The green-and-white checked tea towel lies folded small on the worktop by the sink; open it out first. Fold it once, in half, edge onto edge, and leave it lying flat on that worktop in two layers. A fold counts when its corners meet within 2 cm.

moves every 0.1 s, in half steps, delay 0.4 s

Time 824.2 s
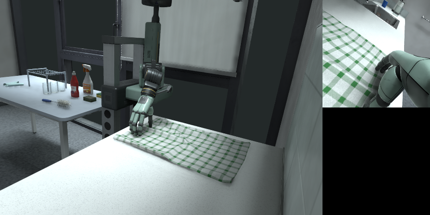C518 R489588457506600495457498410089t515494624i521596626m504598625r487597622e494541511

R496502493t500496498i500505499m500508500r500505500
R497502494500502500500
Rt501497499
R500500497t501502501m499501499
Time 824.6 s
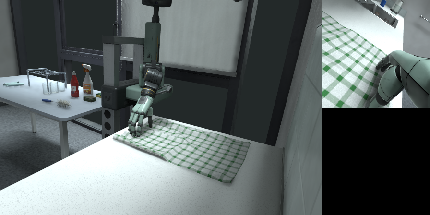C518 R488588456505600494455497411096t515488623i521602625m504605625r487601622e494541510

R500494497t500503502m499499500
R501488499t500504502m499498500
R501476499503502503500t500504501m499497500
R503464500504500507500m500496500
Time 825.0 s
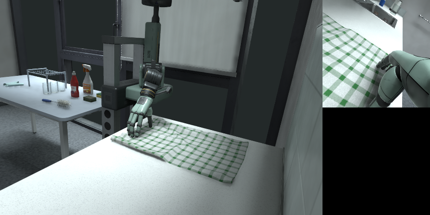C518 R487589455505600494454497411096t515485621i521605625m505611625r487605622e493541509

R503446500506500511500
R504436498506500511500t500499500
R503446500
hold
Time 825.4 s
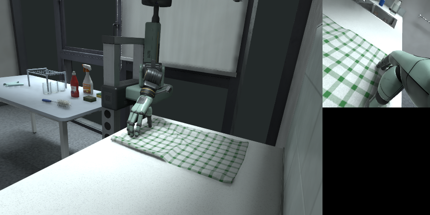C518 R487587455505600495454497411096t515489623i521605625m503608625r487605622e494539509

hold
hold
hold
hold
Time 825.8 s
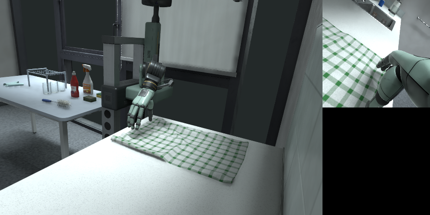C518 R487578455500600497454498411096t515488623i521605625m504606625r487605622e496532507

R514498502t500503501i500496501m500495501r500498500
R530496506501498501500t500506501i500493501m500492500r500494500
R546496510t500509501i500491500m500490500r500491500
R556494514501496501500t500510500i500494499m500490500r500490500
R564496516500496500500t500510500m500489500r500490500
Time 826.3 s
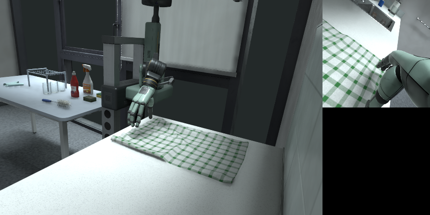C518 R487577455499600498454498411096t515489623i521604625m504606625r487605622e496531507

R571496517500496500500t500511500i500496499m500489500r500490500
R577498517500496500500t500505500i500493500m500495500r500496500
R581500518500494500500t500504500i500496500m500496500r500496500
R583502520t500503500i500496500r500496500
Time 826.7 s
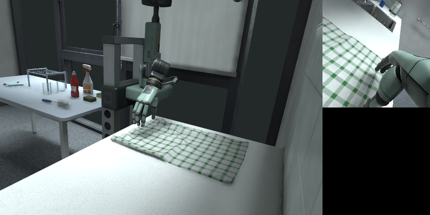C518 R494577457499600498455498411078t515500625i521592626m504593625r487594622e502531509

R581504521501494499500t500504500i500498500
R581506521t501517499i500491500m500495500
R578508519501494499500t500501500i500499500m500499500
R574510517t500496500i500501500m500501500
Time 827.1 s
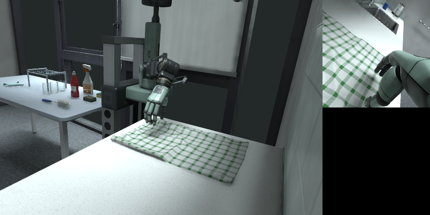C518 R505577459499600498457498410063t515508625i521586626m504585625r487586622e512531511

R570512516
R560514515500496500500
R551516512
R534522507498496496500
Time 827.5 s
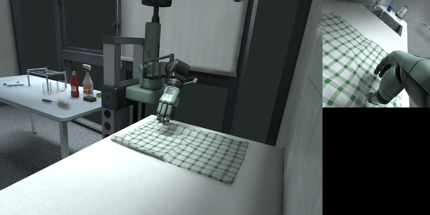C518 R517578462499600499459498409051t515516624i521582626m504582625r487584622e521532514

R520530505497498492500
R509536503497500489500
R501538501497500489500
R499534501497500492500
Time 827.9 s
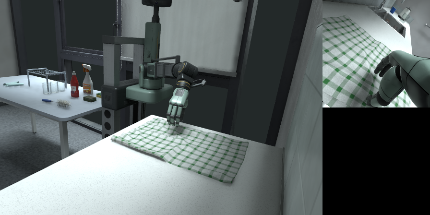C518 R526580465499600499461498408058t515510625i521583626m504583625r487584622e527534516

R500526500
R500516500
R500510500t500498500i500502500m500502500r500502500
R501506501
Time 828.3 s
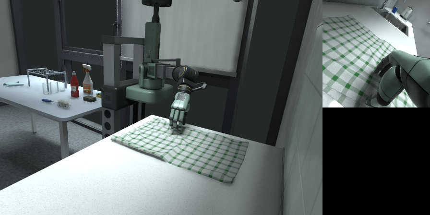C518 R528586465504600497462499408058t515510625i521583626m504583625r487584622e526539517

R503506503500502500500t500498500
R504506504t500494500i500503500m500505501r500503500
R504506507t500495500i500501500m500504501r500501500
R504506507500502500500t500491500i500503500m500508501r500504500
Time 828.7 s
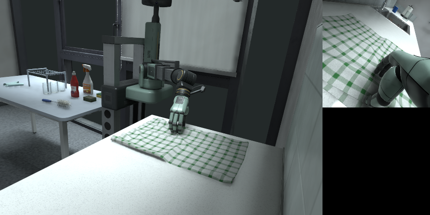C518 R528588465506600496462499408059t515510624i521585626m504584625r487585622e525541518

R504506507t500493500i500500499m500505501r500501500
R506506505t500490499i500503500m500508500r500504500
R506506505501502501500i500502500r500501500
R507506507t500488499i500505500m500510500r500504500
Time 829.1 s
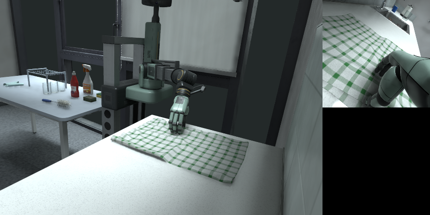C518 R528588466506600496461499408063t515509625i521587626m504586625r487587622e526541518

Rt500490499i500504500m501510500r500504500
R504504504500502500500m501510500
Ri500502500
R501498501t501501500
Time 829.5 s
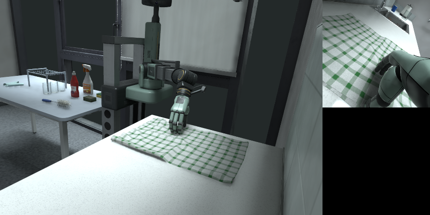C518 R529588467506600496460499408076t515500624i521590625m504591625r487591622e527541519

R500490500t500505501m499501501
R501478499503500503500t500506501m499500501
R501464499504500507500m499498501
R503452500505500510500m500495500
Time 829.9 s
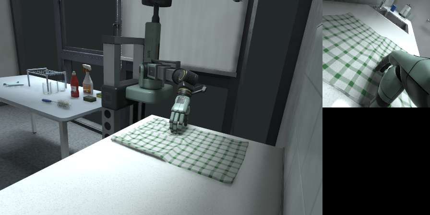C518 R529588467506600495459498409089t515493623i521594625m505600625r487594622e527541520

R503446500506500511500m500495500
R503456500
hold
hold
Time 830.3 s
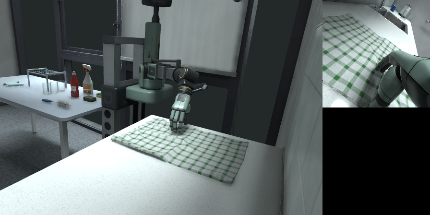C518 R529584467503600497459499409082t515499624i521594625m504598626r487594622e528537519

hold
hold
hold
R533494482t500505500i500497500m500497500r500498499
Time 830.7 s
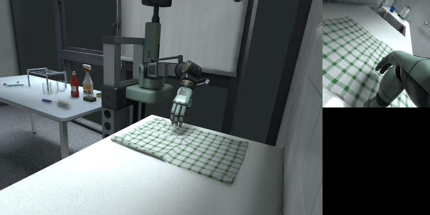C518 R529579467500600499459499409080t515499624i521594625m504595626r487594622e530532518

R567488464500502500500t500506500i500494500m500494500r500495499
R596486447t500506500i500495500m500491500
R607486441t500506500i500495500m500495500r500494500
R610490441500502500500t500506500i500495500m500495500r500494500
R611492440t500505500i500495500m500495500r500494500
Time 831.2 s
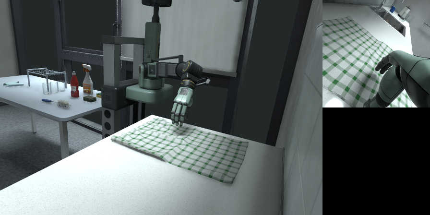C518 R533578466500600499459499409074t515503624i521591625m504592626r487591621e533532516

R611494440500502500500t500505500i500495500m500495500r500495500
R612496438t500504500i500498500m500499499
R612500438t501517498i500491499m500496499
R611504440t499500500i500499500m500499500
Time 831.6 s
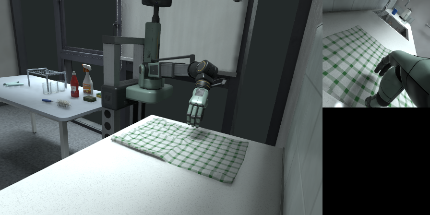C518 R549577457500600499458499409060t515510624i521584625m504584626r487584621e548530506

R611510440t500496500
R610514441i500503500
R611518440
R604520444
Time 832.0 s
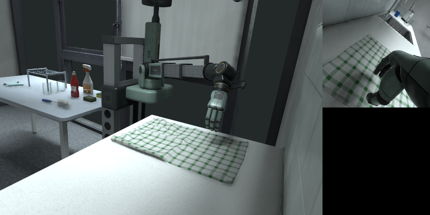C518 R566576447499600499457499410043t516521623i521578625m504580625r487581621e564529496

R578516458
hold
hold
hold
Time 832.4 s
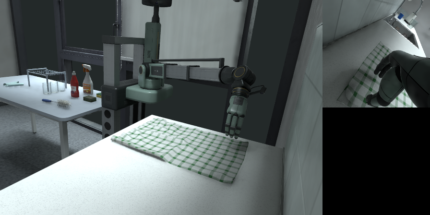C518 R583579438499600499457499410053t515513624i521580625m504580625r487581621e579531486

hold
hold
R503512506497500497500
R505526510496500493500
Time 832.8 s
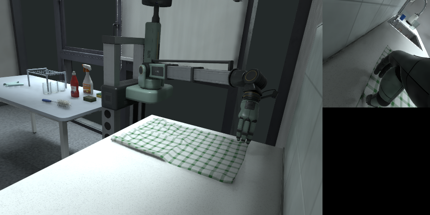C518 R588580435500600499457499410053t515513624i521581625m504580625r487581621e584533483

R505536513495500490500
R502536507495500490500
R499530499497500492500
R494522492
R491514486
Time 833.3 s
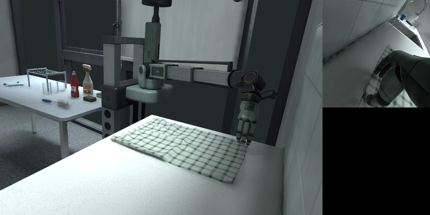C518 R589583436502600498457499410053t515513624i521581625m504580625r487581621e584535485

R490510485
R491508483
R492508485t500499500i500501500m500502500r500502500
R495508490t500498500i500502500m500504500
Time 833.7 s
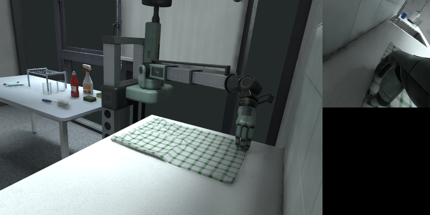C518 R589587435506600496457499410053t515513624i521581625m504580625r487581621e582539485

R500506497500502500500t500499501r500501500
Rt500497500i500503500m500508501r500502500
R504504504500504500500t500499501i500501501m500507502r500501500
R504506504t500494500i500504500m500510502r500504500
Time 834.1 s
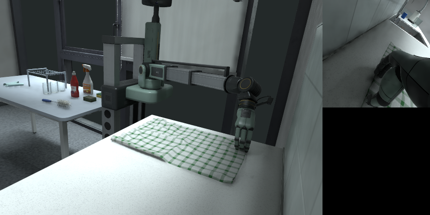C518 R587588433506600496457499410053t515512624i521581625m504579624r487582621e580540483

R504506504500504500500t500496500i500501500m499507502r500501500
R504506504t500493500i500503500m499511501r500503500
R504506504i500501500m499509501r500501500
R503506506501502499500t500493500i500504500m500512501r500504500
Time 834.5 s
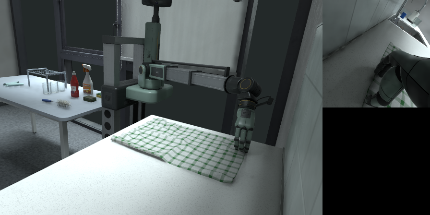C518 R588588433506600496456498410057t515511625i521584626m504583625r487584621e581540483

R503506506i500504500m500510501r501504500
R503506503503502500500m500509501
Rt500501500
R500500500m500503501r500501500
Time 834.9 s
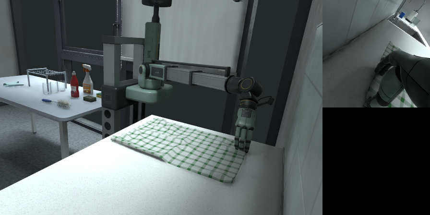C518 R588588434505600495455498411069t515504625i521587625m504590625r487587621e582540484

R500494500m500501501
R500482500503500503500m500499500
R501468499504500507500m500498500
R503450500506500508500m500496500
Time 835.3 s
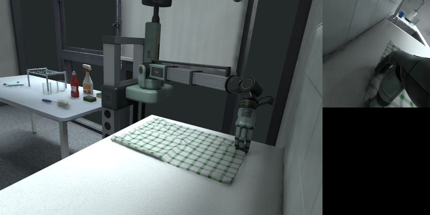C518 R588588435505600495454498411076t515502625i521590625m504596625r488590621e583540485

R503440500505500510500m500496500
R503452500504500507500m500496500
hold
hold
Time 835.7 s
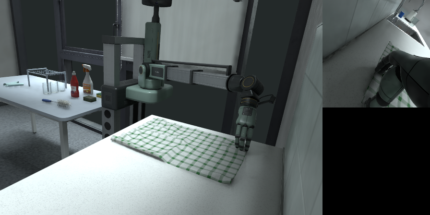C518 R588584435503600497454499411074t515503625i521590625m504594626r488591621e584536484

hold
hold
hold
R464492494500486500500t500496500i500504500m500504500r500504500
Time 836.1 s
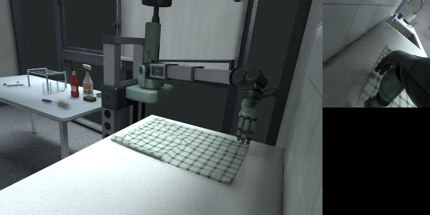C518 R588579435500600499454499411073t515503625i521590625m504590626r488591621e585531483

R430488487500472500500t500498500i500503500m500503500r500503500
R395482481500460500500t500495500i500505500m500505500r500505500
R380482479500454500500t500498500i500503500m500502500r500502500
R376482480500450500500t500495500i500505500m500505500r500505500
R375484482500450500500t500498500i500502500m500503500r500502500
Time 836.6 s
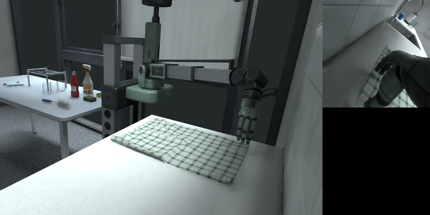C518 R585578434499600499459499409078t515500625i521593626m504593626r488594621e581531482

R373486483499450499500t500495500i500505500m500505499r500505500
R375488485499450499500t500498500i500502500m500503499r500503500
R375490485499450499500t500495499i500504499m500505499r500505500
R376490486500450500500t500498500i500502500m500503500r500503500
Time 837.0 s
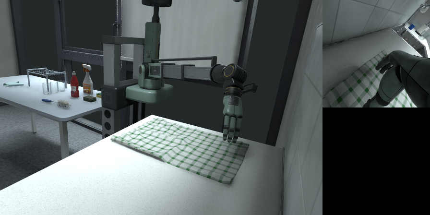C518 R567576431499600500483499401087t515496625i521598626m504598626r488598621e558528481

R376492486500450500500t500495499i500505499m500505501r500505500
R377494489500448500500m500504500
R375498490499448499500m500502500
R377498492499448499500
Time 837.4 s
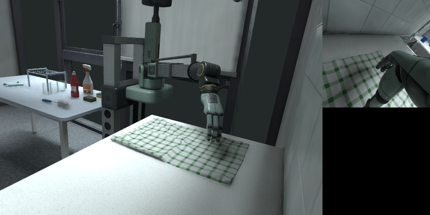C518 R547574428500600499510499400096t515491624i521603625m504603625r488603622e534527479

R377500494499450499500
R378500496500450500500
R378500496500450500500
R378500496500450500500
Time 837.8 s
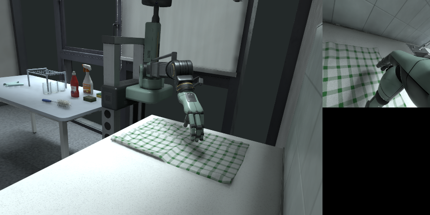C518 R528574426501600499536499407096t515488623i521606624m504606625r488607621e511527476

R378502496500450500500
R377502497500450500500
R378504499500450500500
R381508498500450500500
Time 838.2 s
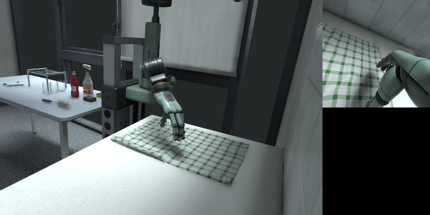C518 R510574425501600499560499420096t515488623i521606624m504606625r488607621e490527471

R392522498500454500500
R411538499500462500500
R441554499500474500500
R469564501
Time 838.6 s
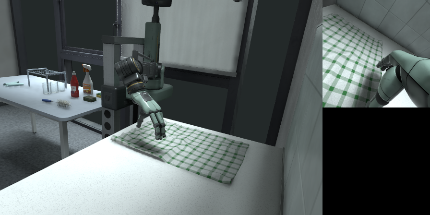C518 R491575425501600499579498438096t515488623i521606624m504606625r488607621e469528464

R489562500
R499552501
R501534501
hold
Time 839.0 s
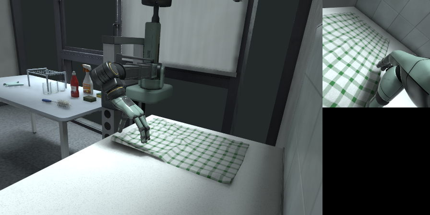C518 R479582425502600499588498453096t515488623i521606624m504606625r488607621e457534459

hold
hold
R503492500
R501478501
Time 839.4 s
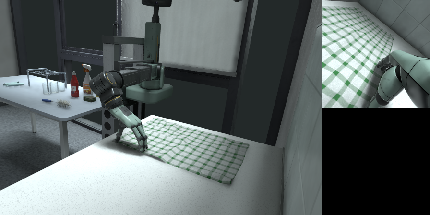C518 R479588425501600499588498453096t515487623i521606624m504606625r488607621e456540459

R502450504t501501500
R500420508t501500500
R501396520500502500500
R501384534500506500500
R499384557501514501500
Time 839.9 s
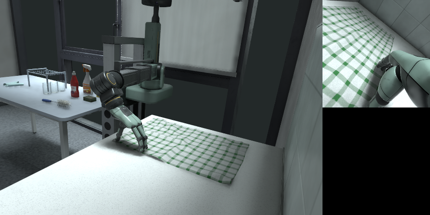C518 R479587425501600499588499453096t515488623i521606624m504606625r488607621e456538459

R498392575501524501500
R496404592501534501500
R496414603500540500500
R495426611500544500500
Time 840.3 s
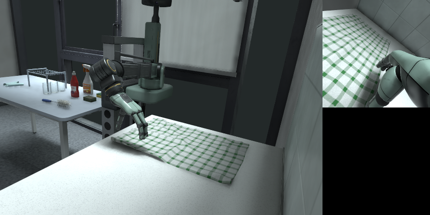C518 R478572428501600499588498452096t515487623i521606624m504606625r488607621e456524464

R494438615500546500500
R496446616501548501500
R494454615501548501500
R495458613501548501500
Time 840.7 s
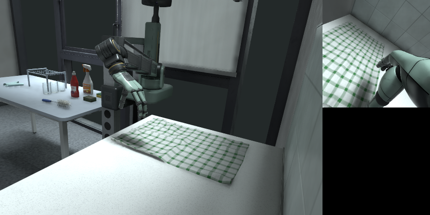C518 R478558441501600499578499438096t515487623i521606624m504606625r488607621e458512483

R495464611501548501500
R497470606501546501500
R496474595501540501500
R498484567500528500500
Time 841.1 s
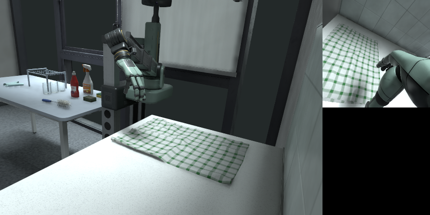C518 R476549459500600499560499420096t515487623i521606624m504606625r488607621e462506505

R500490538
hold
R502498504501502501500
hold
